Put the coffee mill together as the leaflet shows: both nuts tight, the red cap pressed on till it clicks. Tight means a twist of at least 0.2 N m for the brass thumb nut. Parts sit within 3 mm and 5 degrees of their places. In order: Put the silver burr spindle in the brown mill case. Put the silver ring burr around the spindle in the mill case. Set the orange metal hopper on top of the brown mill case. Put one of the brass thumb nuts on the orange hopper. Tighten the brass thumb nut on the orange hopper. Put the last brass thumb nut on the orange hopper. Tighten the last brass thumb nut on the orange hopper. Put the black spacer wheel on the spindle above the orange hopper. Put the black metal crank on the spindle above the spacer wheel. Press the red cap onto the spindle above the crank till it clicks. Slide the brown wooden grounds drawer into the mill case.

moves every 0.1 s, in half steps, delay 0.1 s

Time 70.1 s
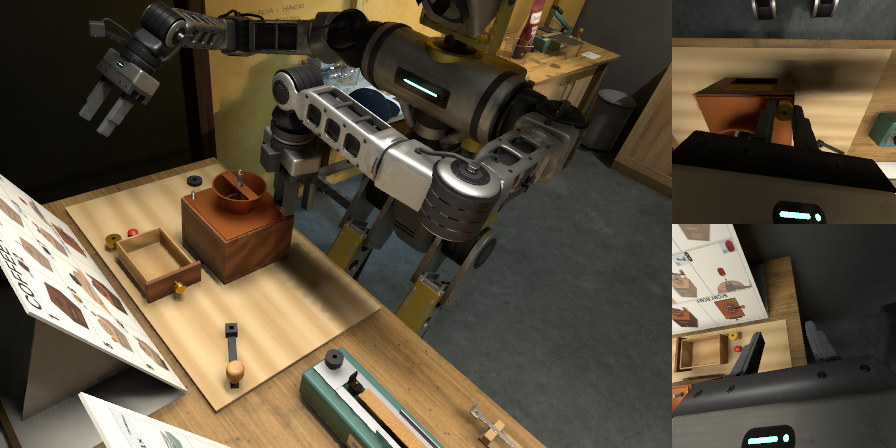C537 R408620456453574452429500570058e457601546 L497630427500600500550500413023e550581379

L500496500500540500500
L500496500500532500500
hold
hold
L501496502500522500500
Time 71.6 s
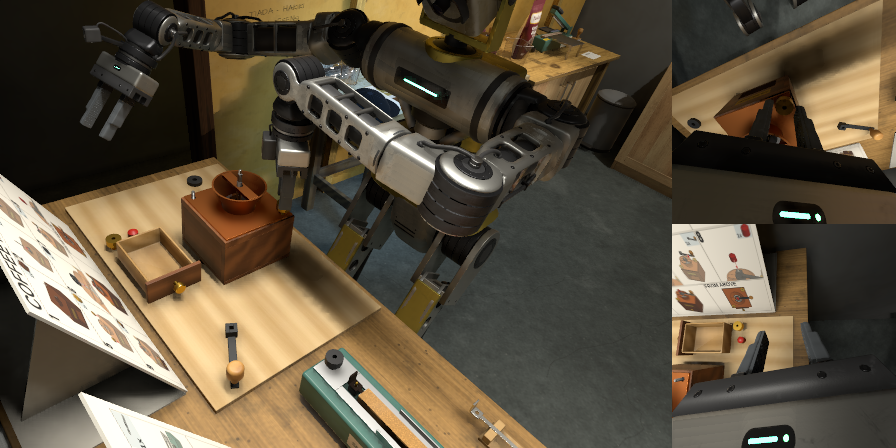C537 R410621452464578448418500557046e456602544 L497625427500600500514500401030e550579379

R514512477510464494500 L511450485501460493500e509458496
R514512477511462495500 L518468471504434488500e521460487
R516512476511464495500 L523480462507420486500
R516512476511464495500 L524484460508418488500
R515512479512464497500 L523490460511416489500
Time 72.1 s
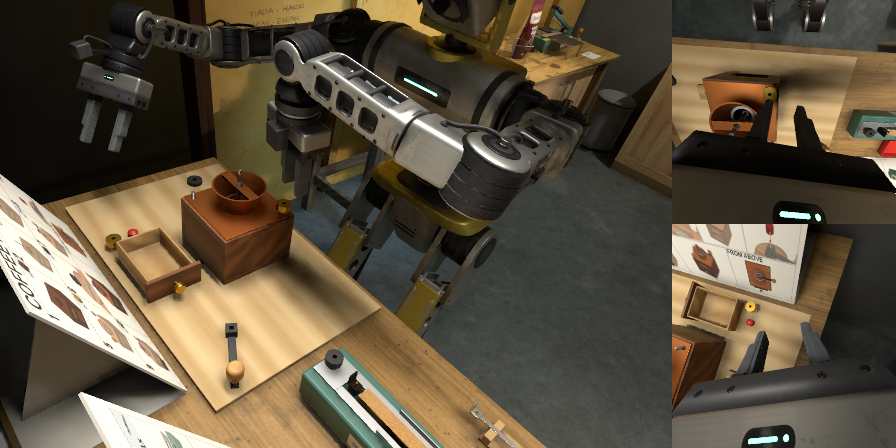C537 R414625446486584448404500527046e453604535 L501614421507600506561500421030e554571377

R513512479511464500500 L522492459511416491500
R513512479511464500500 L522492459512416493500
R513512479511464500500 L520492459515416494500
R513512479512464502500 L520494459516418498500
R514512481512464502500 L517496458515418500500e574504469
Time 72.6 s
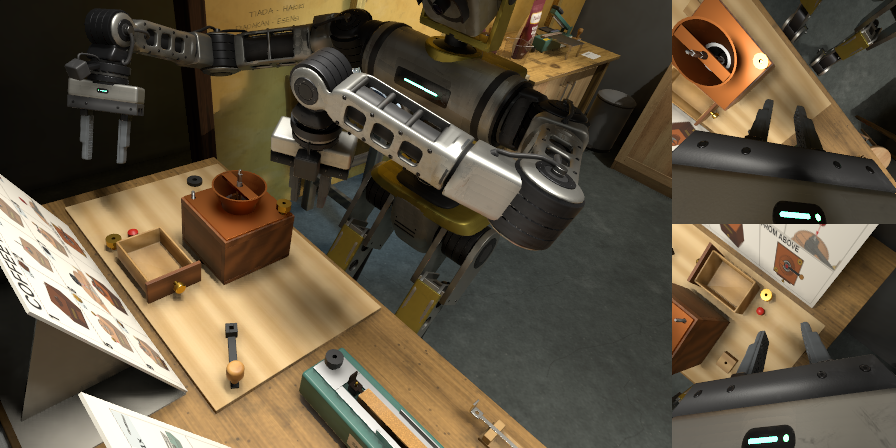C537 R417628440503589455400500493046e451604524 L506612410503597523599500487030e567572368

R512512482512464502500 L517496458513416501500e574512474
R511512480512464504500 L517494456514416503500e580512478
R511512480512464504500 L516496454514416507500
R511510480510464504500 L515494453512416508500
R509512481511464506500 L515494453511418511500
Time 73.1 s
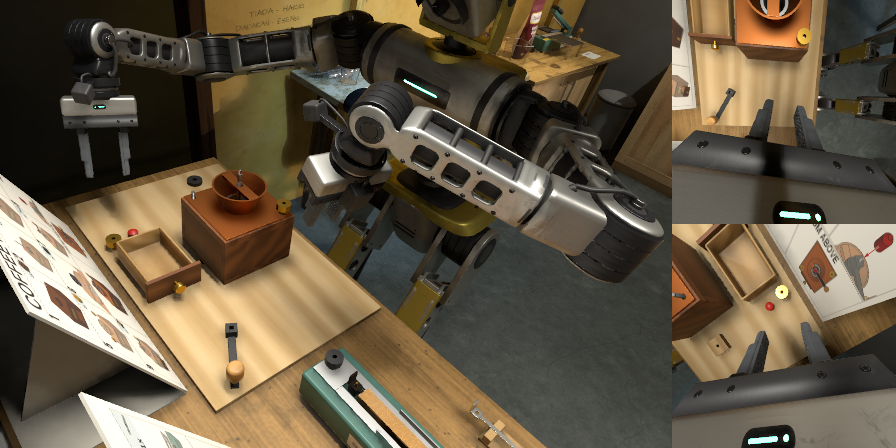C537 R421631435514594468409500460046e449603511 L511611398477593528579501561030e588575361

R508514482509464507500 L514494451509418511500
R509512481509464507500 L515494448507416512500
R508512482509466507500 L516494446505416513500
R508512482509466507500 L518496445504416516500
R508514482508464510500 L520496444502416514500
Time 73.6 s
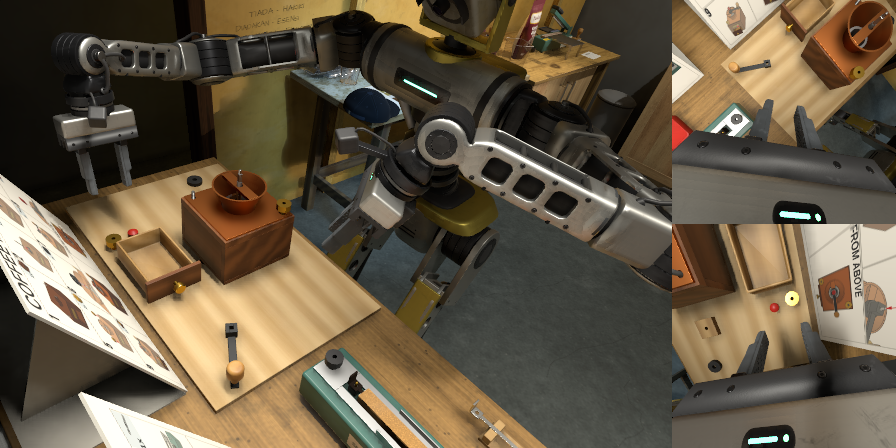C537 R423635430517597482427500432046e449600500 L515609384452587506514500599030e608575361

R508512482506464510500 L522494443499416513500
R508514482506464510500 L521494441497416514500e512490504
R507514480506464510500 L524494443493416514500e500486500
R505514481506464510500 L528494443492416512500
R506516482505464511500 L528494447491420510500
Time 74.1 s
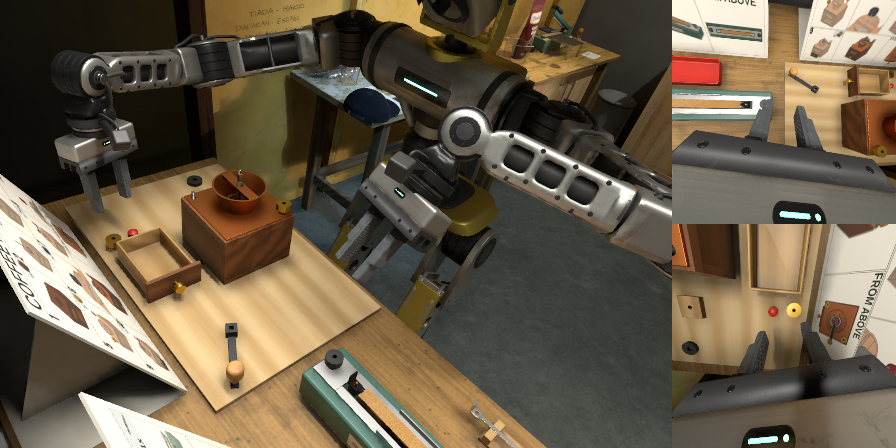C537 R425638425512599494454500411046e451598492 L522608369452580464440500580030e615574362

R505516481505464511500 L526494453490428508500e465484495
R505516481502464510500 L520496466492448506500
R504516483502464510500 L512498478494466502500
R504518488502470510500 L507500491498484501500
R501518491501476508500
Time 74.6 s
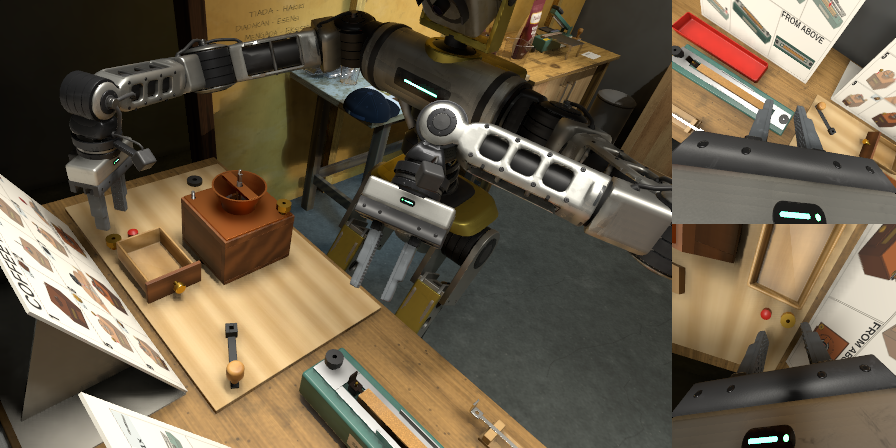C537 R426643420503600500486500401046e453597486 L527607359472574439409500542030e607571361

R501516497500484506500 L500500500500500500500
R500512500
R500508500
hold
hold
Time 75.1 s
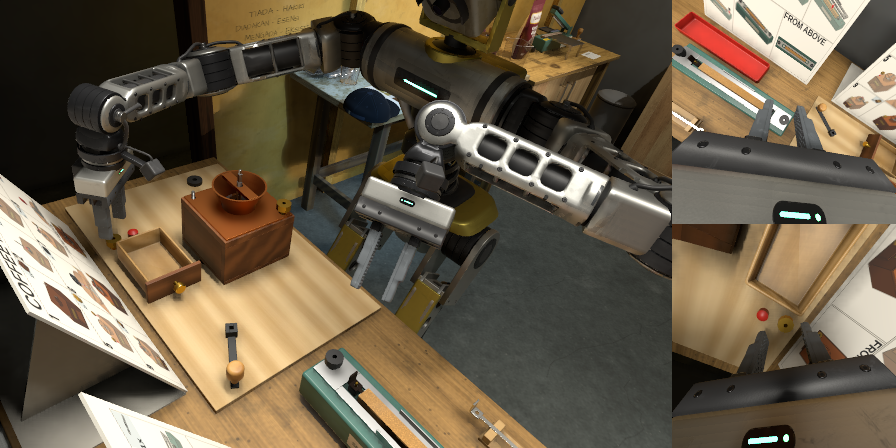C537 R426646419500600500495500400046e453598486 L527607359472574439409500542030e607571361

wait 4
L500502500
hold
L500502500
hold
hold
R497508499
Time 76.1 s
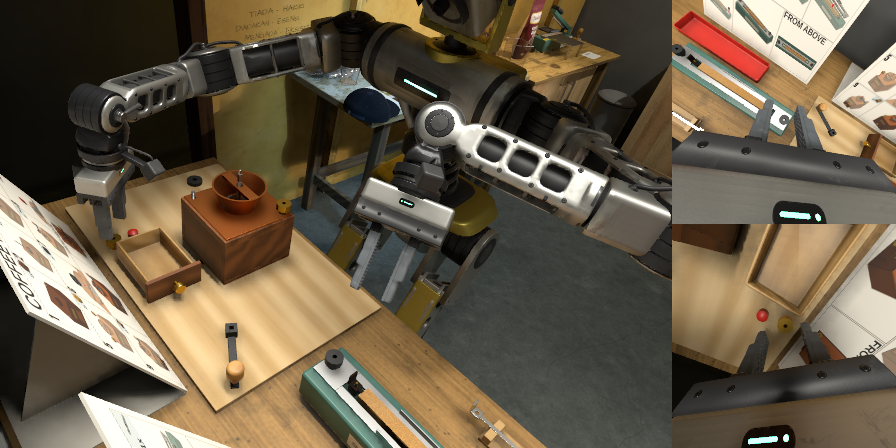C537 R426646419500600500495500400046e453599486 L527607359472574439409500542030e607572361

R499518498
R499532498
R499538498
R499534498
R500522500
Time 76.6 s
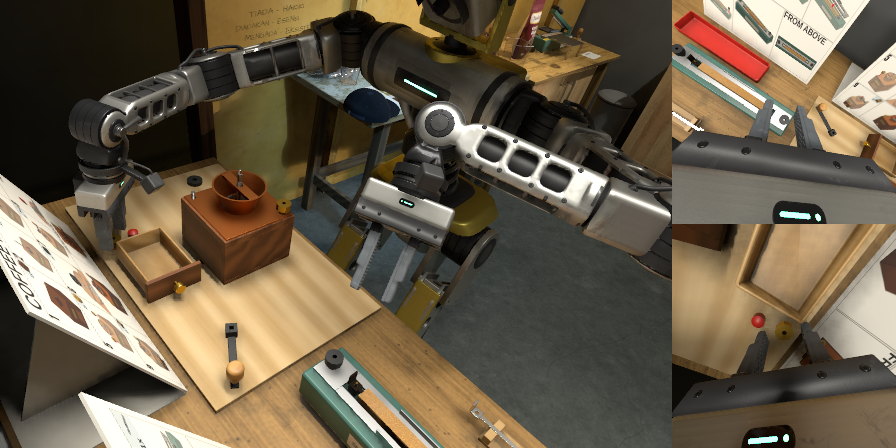C537 R426653419500600500495500400046e454601485 L527607359472574439409500542030e607572361

R500512500
hold
hold
R500500500500500500460
R500500500499500498460
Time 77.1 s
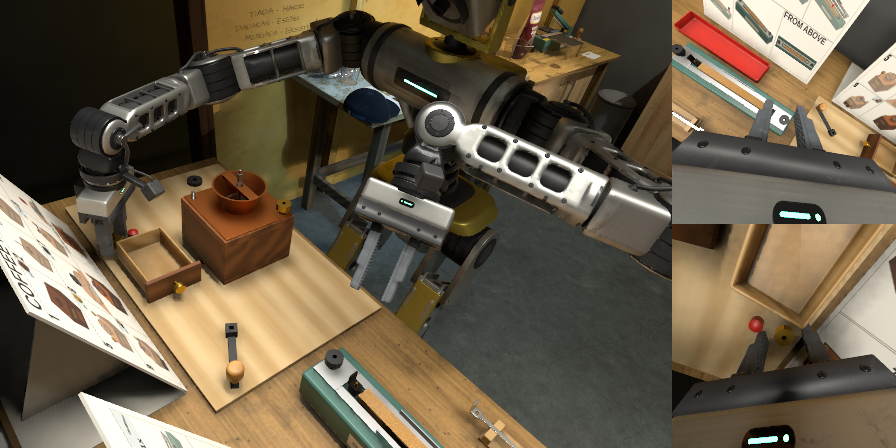C537 R426655419500600500495500400045e454602485 L527607359472574439409500542030e607572361

R500500500499500498469
hold
R500498500
R500488500
R502472499
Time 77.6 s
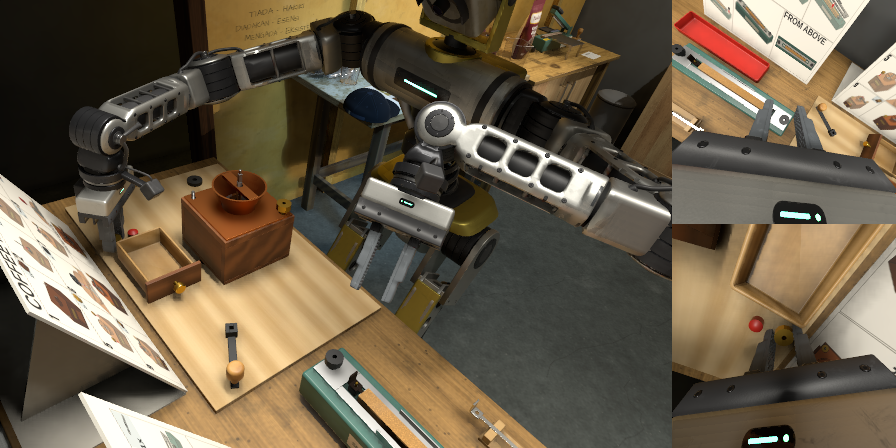C537 R426655419501600500495500400025e454602485 L527607359472574439409500542030e607572361

R507448501
R513426505
R528414510e490480513
R543414515e486472519
R558422519e482460529
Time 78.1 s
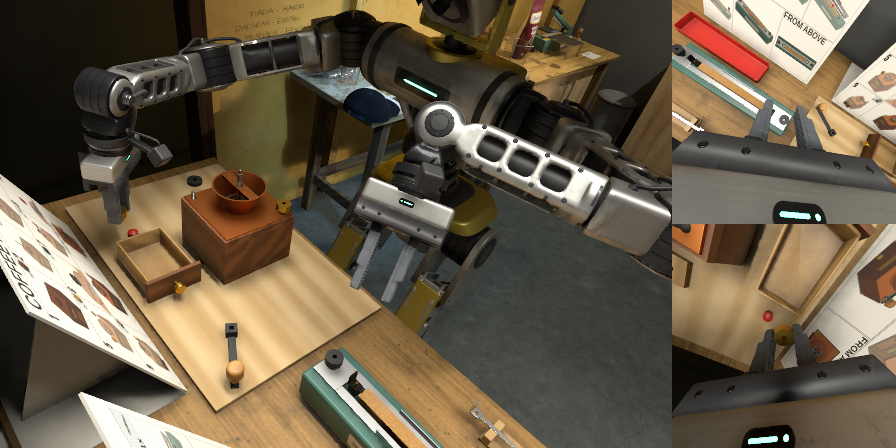C537 R431638420500600499495499400025e452597487 L527607359472574439409500542030e607571361

R568432524e480450536
R578442526502500499500e483446533
R580454525e487444531
R570472523e491454525
R555488518e494470518
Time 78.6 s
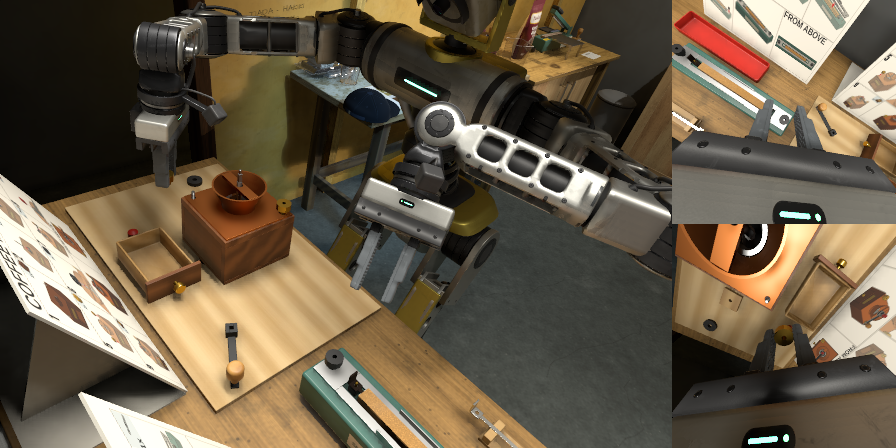C537 R449622426499600500496500400025e448585496 L527607359472574439409500542030e607572361

R532504510e496486512
R514514503e499496507
R503512501e499498503
hold
hold
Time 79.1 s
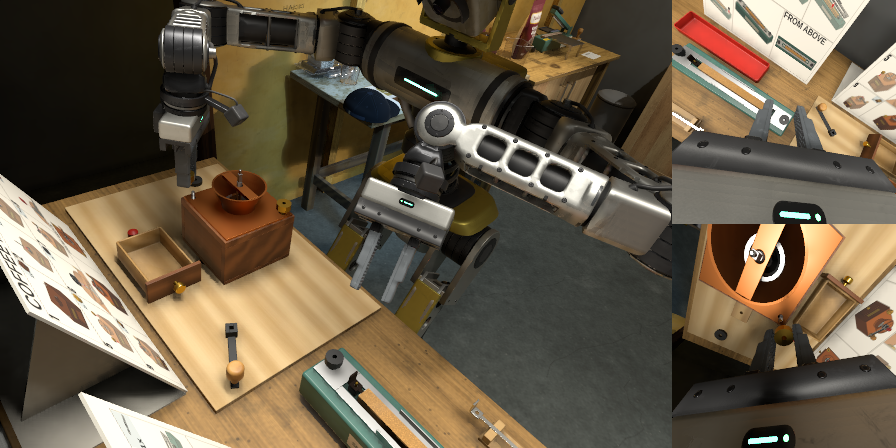C537 R455623428500600500495500400025e447580499 L527607359472574439409500542030e607571361

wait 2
R509504501
R518510501
R515516500
R508520499
R504520500
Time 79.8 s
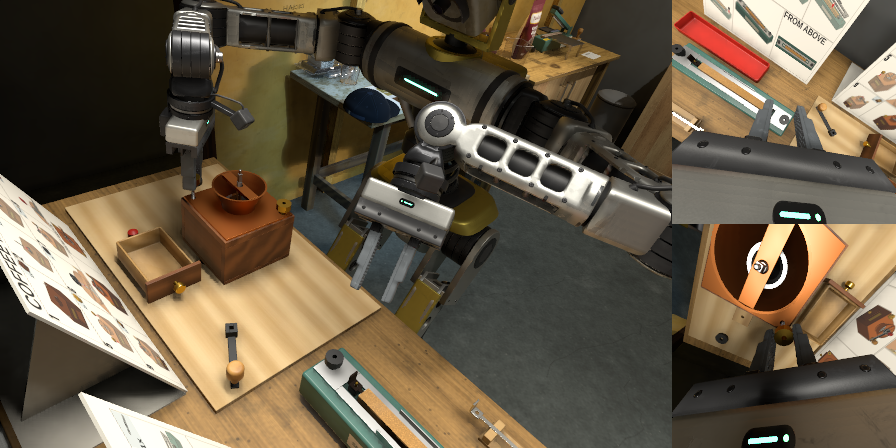C537 R458625428500600500495500400025e447581499 L527607359472574439409500542030e607571361

R502518499
R500516500
R500522500
hold
hold
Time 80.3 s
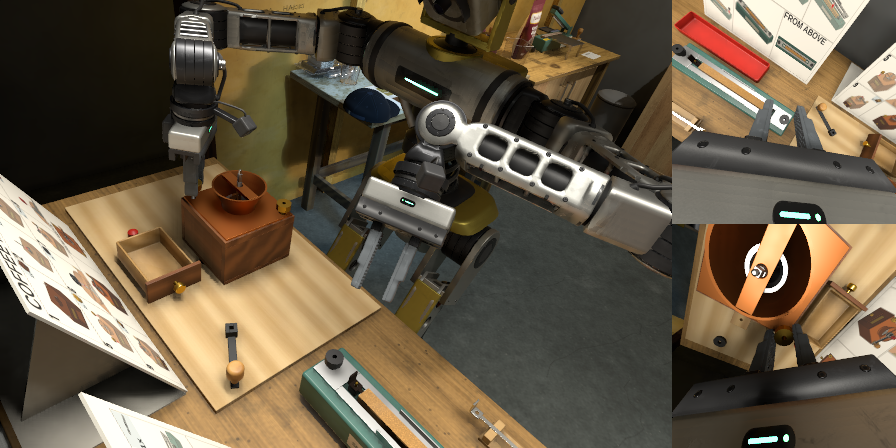C537 R458627428500600500495500400025e447582499 L527607359472574439409500542030e607571361

hold
R498510501
R498498501
R496484502
R494470500
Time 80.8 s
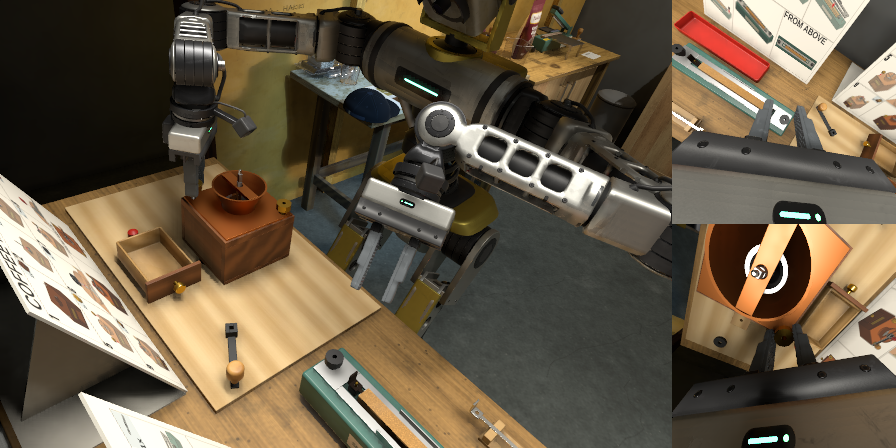C537 R458627428500600500495500400025e447582499 L527607359472574439409500542030e607571361

R488476498
R484490498
R487498499
hold
hold
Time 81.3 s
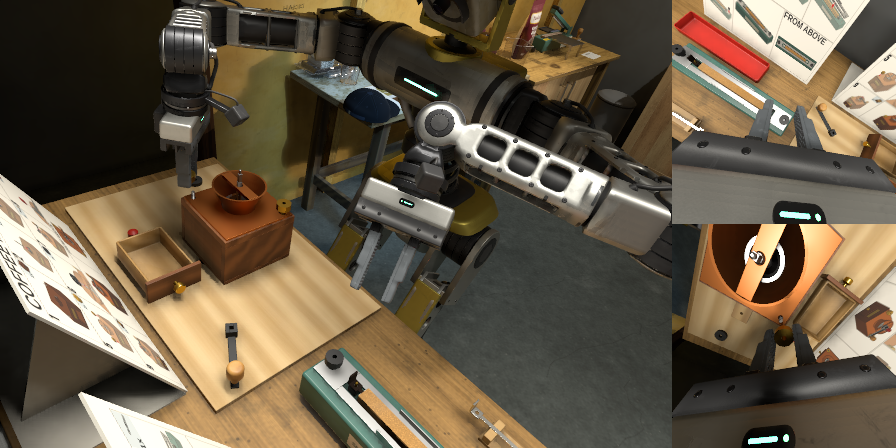C537 R455623428500600500495500400025e447581499 L527607359472574439409500542030e607571361

hold
hold
R508506503
R515510505
R512516504
R507520501
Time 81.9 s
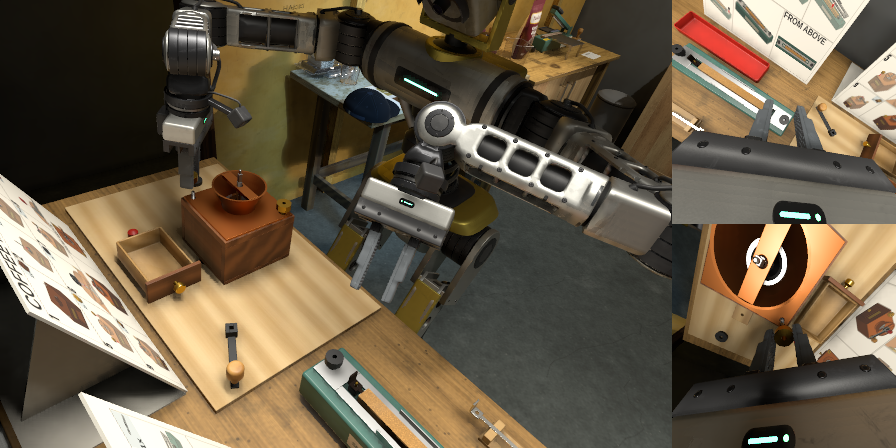C537 R457624429500600500495500400025e447581499 L527607359472574439409500542030e607571361

R503520501
R500518500
R500516500
R500514500
hold
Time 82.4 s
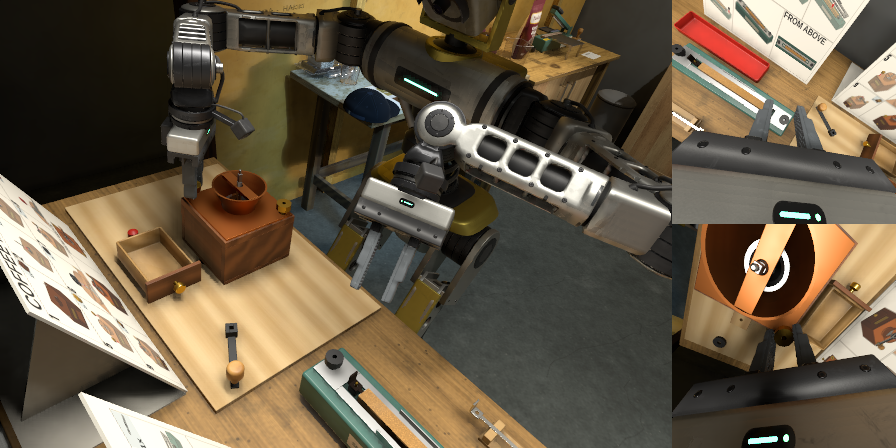C537 R458629429500600500495500400025e447583499 L527607359472574439409500542030e607571361

hold
R500502500500542500500
R500502500500586500500
R500502500500602500500
R500502500500604500500
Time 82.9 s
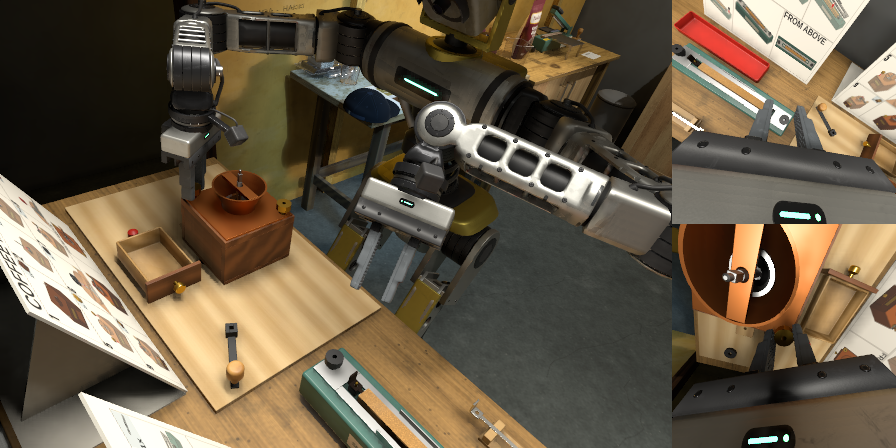C537 R458629429500600500465500406025e447584500 L527607359472574439409500542030e607571361

R500500500500604500500
R500500500500604500500
R500500500498604501500
R500500500498604501500e499494503
R500500500500604500500
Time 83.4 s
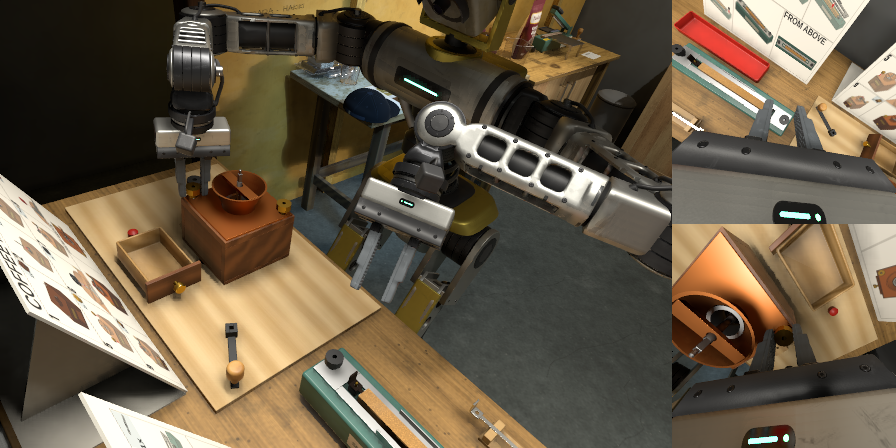C537 R458629429500600500403500475025e447585500 L527607359472574439409500542030e607571361

R502500499500604500500
R502500499500604500500
R502500499500604500500
R502500499500606500500
R502500499498604501500
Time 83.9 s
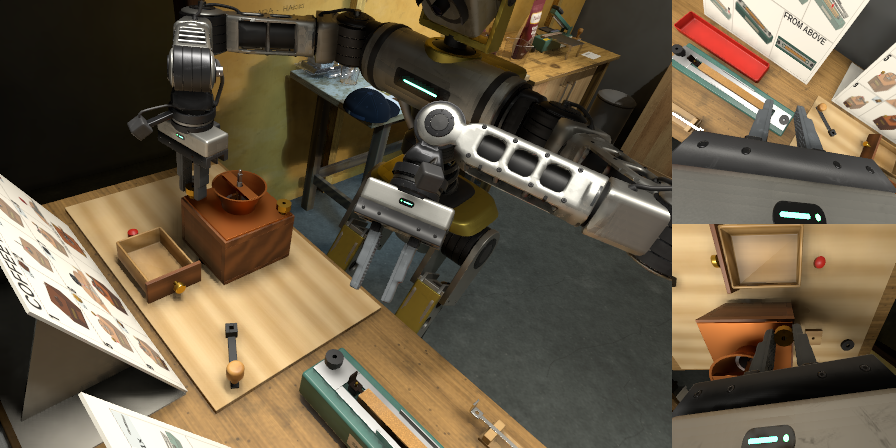C537 R458630429500600500424500565025e447584499 L527607359472574439409500542030e607572361

R502500499498604501500
R502500499499604498500
R502500499499604498500
R502500499497604499500
R502500499497604499500
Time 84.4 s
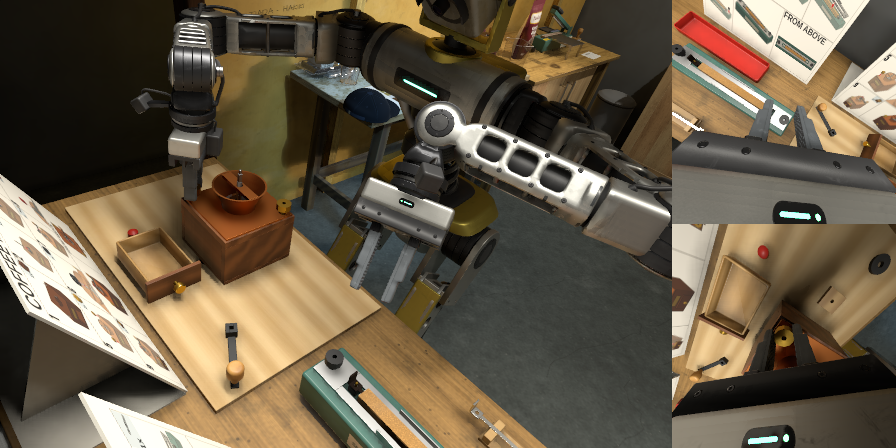C537 R458630429500600500511500599025e447585499 L527607359472574439409500542030e607572361

R502500499499604498500
R502500499500604500500
R502500499498598501500e500498500
R502500499497562499500
hold
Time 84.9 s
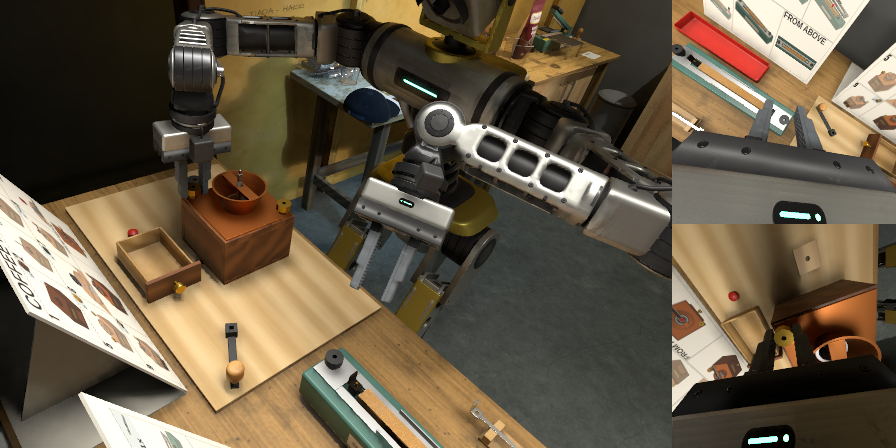C537 R458630429499600500587500549025e447586499 L527607359472574439409500542030e607572361

R502500499500504500500
R502500499500500500500
R502500499500498500515
R502500499500494500505
R500500500500484500500
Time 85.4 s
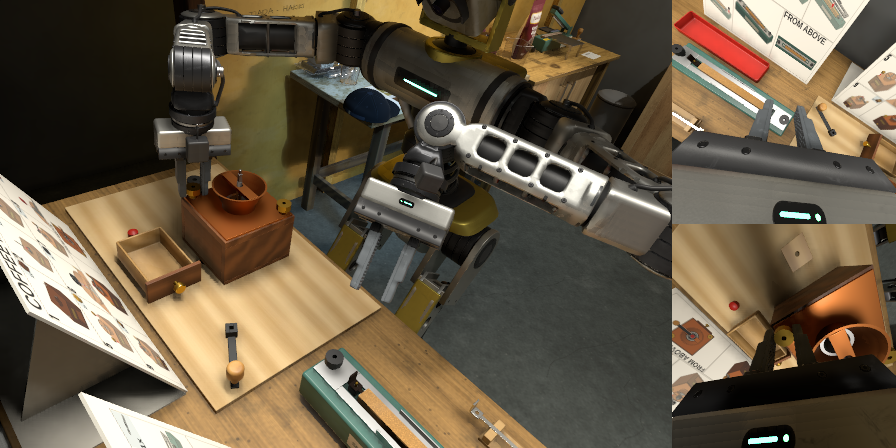C537 R458630429500600500592500540036e447586499 L527607359472574439409500542030e607571361

R501500502500448500500
R498500501500412500500
R500500500500394500500
R500500500500390500500
R500500500500390500500
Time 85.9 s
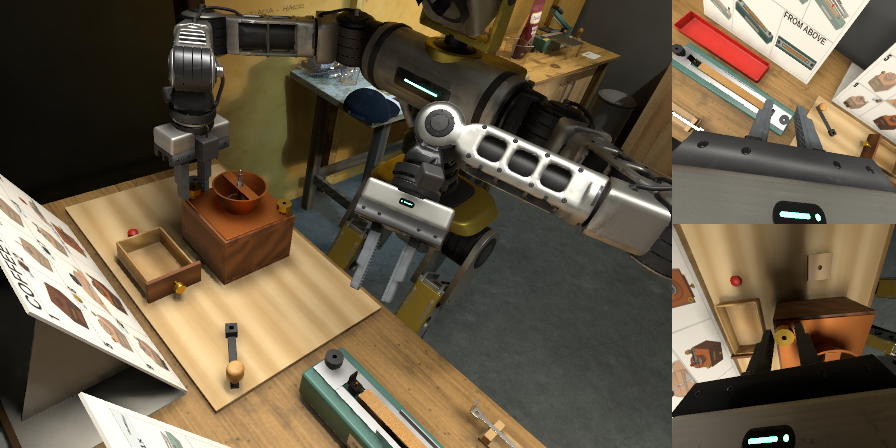C537 R458630429500600500556500583030e447586499 L527607359472574439409500542030e607571361

R500500500501390502500
R500500500501390502500
R500500500500390500500
R500500500500390500500
R500500500500390500500
